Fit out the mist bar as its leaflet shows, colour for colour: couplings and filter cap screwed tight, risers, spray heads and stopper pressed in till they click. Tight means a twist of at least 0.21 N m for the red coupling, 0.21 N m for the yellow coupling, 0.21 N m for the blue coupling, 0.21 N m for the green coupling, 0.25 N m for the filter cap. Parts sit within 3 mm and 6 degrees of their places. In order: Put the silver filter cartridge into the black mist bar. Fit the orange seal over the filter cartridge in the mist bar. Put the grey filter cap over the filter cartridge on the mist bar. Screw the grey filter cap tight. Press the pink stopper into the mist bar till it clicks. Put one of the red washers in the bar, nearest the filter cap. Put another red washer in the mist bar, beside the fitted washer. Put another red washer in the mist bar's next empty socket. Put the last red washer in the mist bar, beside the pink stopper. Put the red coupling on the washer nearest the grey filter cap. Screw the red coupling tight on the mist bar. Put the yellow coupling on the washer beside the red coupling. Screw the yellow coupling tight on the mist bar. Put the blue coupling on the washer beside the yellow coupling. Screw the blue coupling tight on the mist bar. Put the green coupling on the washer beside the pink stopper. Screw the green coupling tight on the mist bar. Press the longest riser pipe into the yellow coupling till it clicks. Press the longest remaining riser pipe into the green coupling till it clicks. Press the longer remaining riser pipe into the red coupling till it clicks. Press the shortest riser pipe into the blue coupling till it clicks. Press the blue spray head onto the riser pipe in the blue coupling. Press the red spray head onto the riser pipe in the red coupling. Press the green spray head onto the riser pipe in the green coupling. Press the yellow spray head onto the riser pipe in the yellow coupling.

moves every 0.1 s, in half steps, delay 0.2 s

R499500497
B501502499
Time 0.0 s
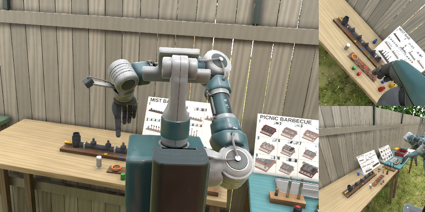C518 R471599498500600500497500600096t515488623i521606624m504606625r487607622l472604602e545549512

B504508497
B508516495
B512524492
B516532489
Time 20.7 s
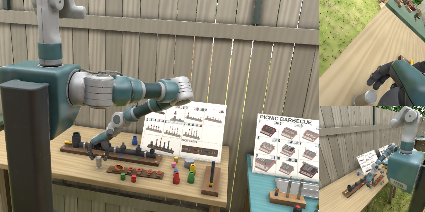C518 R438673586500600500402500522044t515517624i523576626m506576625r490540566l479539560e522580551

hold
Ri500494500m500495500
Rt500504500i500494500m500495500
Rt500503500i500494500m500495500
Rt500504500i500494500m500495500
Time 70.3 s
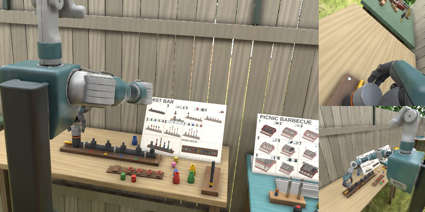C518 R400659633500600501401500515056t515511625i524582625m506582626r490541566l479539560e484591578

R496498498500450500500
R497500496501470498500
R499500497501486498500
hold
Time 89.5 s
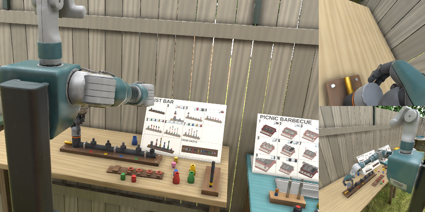C518 R400659633501600499444501583056t515511624i523583626m506583625r490540566l479539559e486593577

R499496502501436503500
R497500501500434500500
R496500498500430500500e475552496
R495500497500428500500e462564496
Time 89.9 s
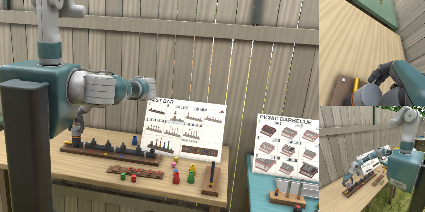C518 R400659633500600500411500545056t515511624i523583626m506583625r490540566l479539559e487587578

R497500496500418500500
R499500497500406500500
R496498498500416500500
R495500497500438500500
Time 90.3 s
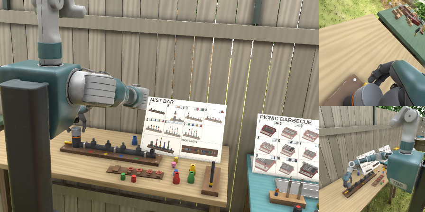C518 R401659633500600500400500492056t515511624i523583626m506583625r490540566l479539559e479597578

R499498497500466500500
hold
R501498498501498498500
hold
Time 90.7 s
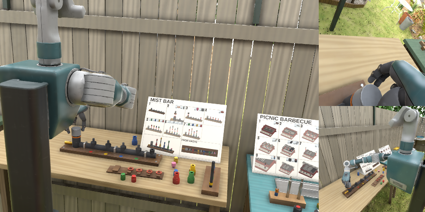C518 R400659633499600500411499455056t515511624i523583626m506583625r490540566l479539559e466597581

Rt500502500i500499500m500499500
Rt500505500i500495500m500495500
hold
Rt500505500i500495500m500495500
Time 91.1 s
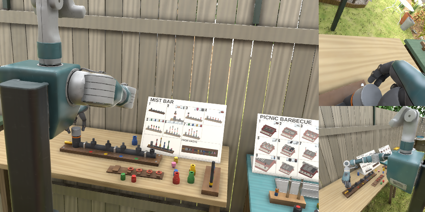C518 R400659633500600500411500455055t515512624i523582626m506582625r490540566l479539559e465597582

Rt500504500i500495500m500496500
Rt500499500i500495500m500496500
Ri500495500m500496500
Ri500495500m500496500
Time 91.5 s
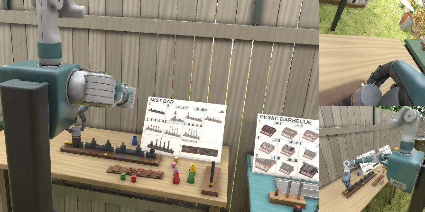C518 R400659633500600500411500455045t515516624i523576626m506576625r490540566l479539559e465597582

Ri500499500m500496500
Rt500502500i500498500m501500500
Rt500510499i500495499m500497499r500500499l500500499
Rt501517498i499492498m500494498r500500497l500500497
Rt501519497i499490498m499491498l501500497
Rr500500497
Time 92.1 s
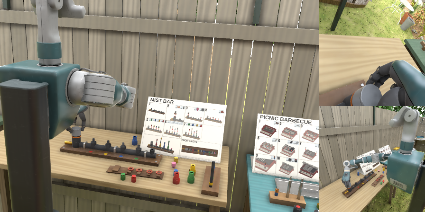C518 R400659633500600500411500455043t515515624i524572626m507573625r490540566l479539559e465597582

R499500497500504500500t501519497i499488498m500490498r500500497l501501498
R499500497500510500500m500490497l500500498
R499500497500516500500r500500497l500500498
R501500498500524500500i498490497r500500497l500500498
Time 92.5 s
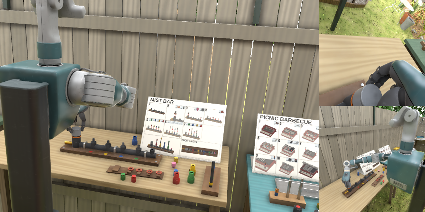C518 R400659633500600500410500456040t515517624i524571626m506572625r490540562l479540556e465597581

R501500498500532500500e535500493
R501500498500536500500r500501498l500501498e540498491
R498500499500538500500
R498500499500540500500
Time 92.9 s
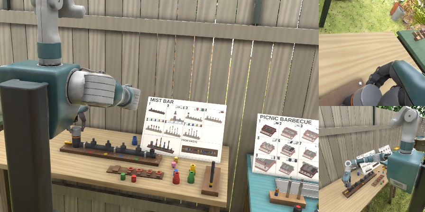C518 R400659633500600500404500471040t514517624i524571625m506572625r490540559l479540553e471597580

R498500499502540501500r499501498l500501499
R499500497502540501500
R501500498500540500500
R501500498500538500500t503519496r500502499
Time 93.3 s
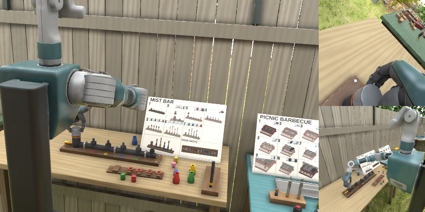C518 R400659633500600500400500498040t515517624i524571625m506572625r490541557l479541552e479597578

R499500497500538500500e521482497
R499500497500540500500
R499500497500540500500
R499500497500540500500
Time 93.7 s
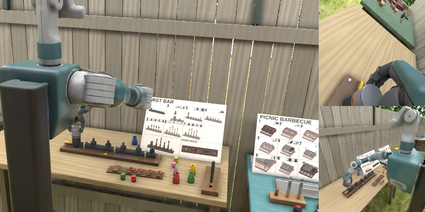C518 R400659633500600500403500526039t514517624i524571625m506572625r490543556l478542551e485595577

R499500497500538500500
R499500497501538498500
R499500497501540498500
R499500497500540500500
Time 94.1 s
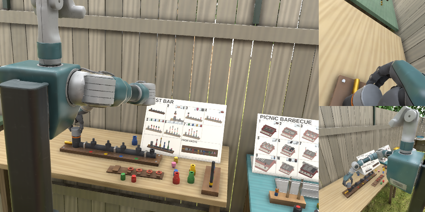C518 R400659633499600500414500552039t515517624i524571625m506572625r490543556l478542551e487592577

R499500497500540500500
R499500497499540497500
R497502496499540497500
R499502497500538500500e488514501
